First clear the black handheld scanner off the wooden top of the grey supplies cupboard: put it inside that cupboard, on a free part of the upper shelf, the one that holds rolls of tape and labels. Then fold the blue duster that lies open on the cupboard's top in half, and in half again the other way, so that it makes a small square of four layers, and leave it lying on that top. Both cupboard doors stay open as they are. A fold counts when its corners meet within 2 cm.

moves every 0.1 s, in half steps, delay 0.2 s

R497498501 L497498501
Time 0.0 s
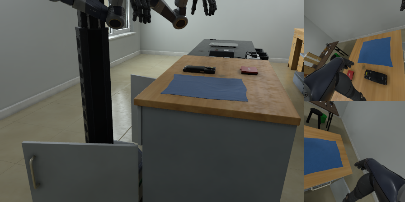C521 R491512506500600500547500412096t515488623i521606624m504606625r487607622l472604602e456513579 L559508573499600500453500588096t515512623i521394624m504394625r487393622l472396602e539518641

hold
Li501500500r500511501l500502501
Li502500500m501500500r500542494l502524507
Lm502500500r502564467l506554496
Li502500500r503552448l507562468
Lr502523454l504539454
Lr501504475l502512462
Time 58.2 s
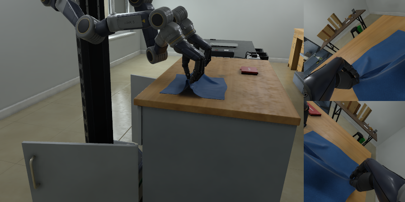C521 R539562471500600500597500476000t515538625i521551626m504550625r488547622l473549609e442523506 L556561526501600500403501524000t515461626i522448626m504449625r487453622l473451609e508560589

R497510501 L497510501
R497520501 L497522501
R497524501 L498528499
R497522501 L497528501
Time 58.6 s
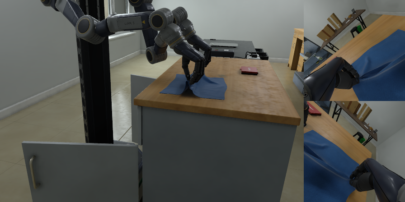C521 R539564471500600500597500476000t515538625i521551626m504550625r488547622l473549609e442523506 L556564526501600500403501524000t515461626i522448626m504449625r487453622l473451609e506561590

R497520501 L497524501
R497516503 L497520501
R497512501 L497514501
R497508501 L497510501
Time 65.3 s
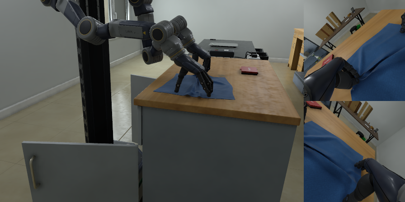C521 R540573470501600500597499476096t515489623i521604625m504605625r487606622l473601604e443524508 L556571526501600500403501524000t515461626i522448626m504450625r487453622l473451609e502562593

R497472501
R497480503m499500500
hold
hold
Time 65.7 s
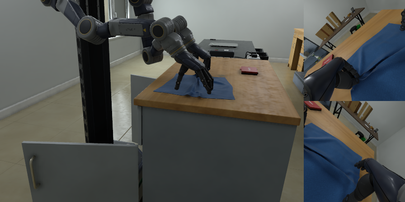C521 R540569470501600500597499476096t515489623i521604625m505605625r487606622l473601604e443523507 L556571526501600500403501524000t515461626i522448626m504450625r487453622l473451609e502562593

hold
Rt500513501i500492500m500492500r500492500l500492504
R497498501t500517501i500489500m500488500r500488500l500489505
Rt500515501i500488500m500488500r500489500l500489504
R497498501t500513500i500489500m500488500r500489500l500489502
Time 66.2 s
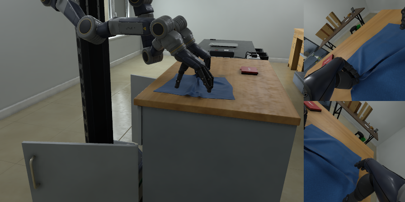C521 R540569470500600500597500476089t515495624i521599626m504601625r487602622l473597606e443523507 L556571526501600500403501524000t515461626i522448626m504450625r487453622l473451609e502562593

Rt500514500i500487500m500488500r500488500l500487500
Rt500514500i500488500m500488500r500488500l500488500
Rt500512500i500488500m500488500r500488500l500491500
Rt500503500i500490500m500488500r500488500l500495500
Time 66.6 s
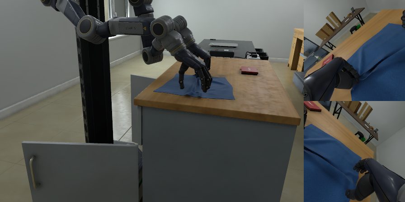C521 R540569470500600500597500476055t515513624i521583625m504585625r487587622l473580609e443523507 L556571526501600500403501524000t515461626i522448626m504450625r487453622l473451609e502562593

Rt500501500i500495500m500495500r500493500
Rt500502500i500496500m500495500r500495500
Rt500507499i500496499m500499499r500497500
Rt500502500i500498500m500497500
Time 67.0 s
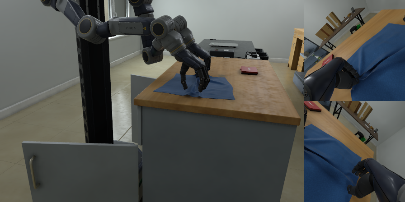C521 R540569470500600500597499476038t515520624i521573625m504574626r487574622l473573609e443523507 L556571526501600500403501524000t515461626i522448626m504450625r487453622l473451609e502562593

Rt500506499i500496500m500497500
Rt501513497i500493499m500495499
R497498501t500498500i500501500m501500500
Rm500502500
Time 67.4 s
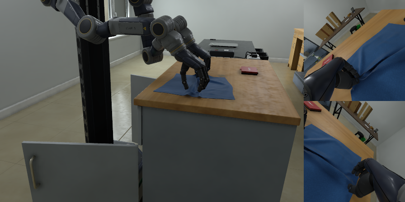C521 R540569470500600500597500476029t515526624i521569625m504570625r487572622l473573609e443523507 L556571526501600500403501524000t515461626i522448626m504450625r487453622l473451609e502562593

Rt499491502
R497498501
R500498500
hold
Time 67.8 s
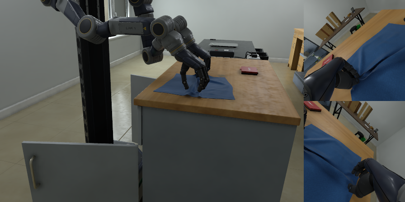C521 R540569470500600500597500476032t515523624i521570625m504571625r487572622l473573609e444523507 L556571526501600500403501524000t515461626i522448626m504450625r487453622l473451609e502562593

hold
hold
R497498501
R498498499
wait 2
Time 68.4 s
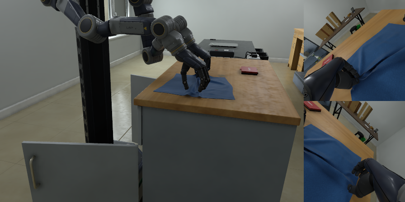C521 R540569470500600500597500476033t515523624i521570625m504571625r487572622l473573609e444522507 L556571526501600500403501524000t515461626i522448626m504450625r487453622l473451609e502562593

R499498502
hold
hold
R497498501
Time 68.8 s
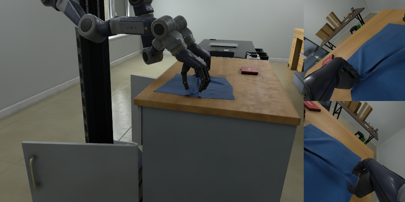C521 R541569470500600500597499476033t515523624i521570625m504571625r487572622l473573609e445522507 L556571526501600500403501524000t515461626i522448626m504450625r487453622l473451609e502562593

R498498499
hold
R497498501
hold
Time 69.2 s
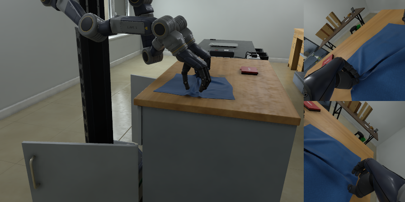C521 R541569469500600500597500476033t515523624i521570625m504571625r487572622l473573609e445521507 L556571526501600500403501524000t515461626i522448626m504450625r487453622l473451609e502562593

R497502501
R497508501
R497512501
R497514503
R497512503
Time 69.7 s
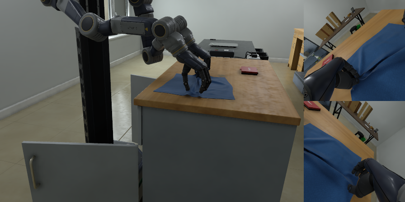C521 R541571469500600500597500476033t515523624i521570625m504571625r487572622l473573609e445521508 L556571526501600500403501524000t515461626i522448626m504450625r487453622l473451609e502562593

R497508501
R497504501
hold
hold
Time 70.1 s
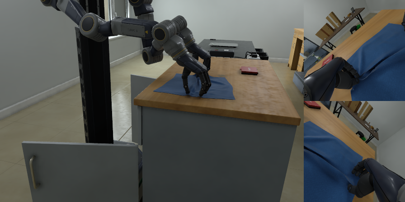C521 R542573469500600500597499476033t515523624i521570625m504571625r487572622l473573609e446521508 L556571526501600500403501524000t515461626i522448626m504450625r487453622l473451609e502562593

Rt500506500i500496500m500495500r500494500l500495500
hold
Rt500506500i500495500m500495500r500494500l500495500
Rt500505500i500495500m500495500r500494500l500495500
Rt500505500m500495500r500494500l500495500
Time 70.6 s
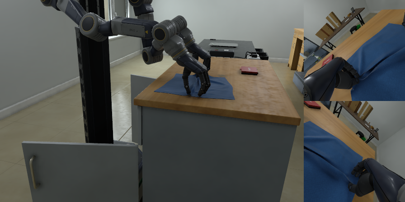C521 R542573469500600500597500476024t515528624i521567625m504567625r487566622l473569609e446521508 L556571526501600500403501524000t515461626i522448626m504450625r487453622l473451609e502562593

Ri500495500m500495500r500494500l500495500
Rt500505500i500495500m500495500r500494500l500495500
Rt500505500i500495500m500495500r500494500l500495500
Rt500505500i500495500m500495500r500494500l500495500
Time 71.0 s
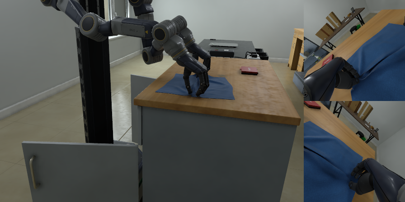C521 R542573469500600500597500476013t515532625i521561625m504561625r487559622l472563609e446521508 L556571526501600500403501524000t515461626i522448626m504450625r487453622l473451609e502562593

Rt500505500i500495500m500495500r500494500l500495500
Rt500505500i500494500m500495500r500494500l500495500
Rt500505500i500494500m500495500r500494500l500495500
Rt500506500i500494500m500495500l500495500
